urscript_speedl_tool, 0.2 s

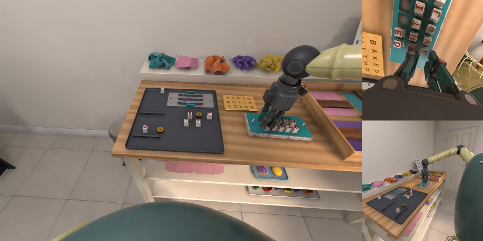R 326 440 414, 0 100 0, -12 0 -99, 21. Camera 1352, 0 73 68, 100 0 0

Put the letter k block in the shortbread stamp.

speedl(in_tool([-0.073, 0.010, -0.076, 0.01, -0.01, -0.05]), a=5)
rq_move(207)
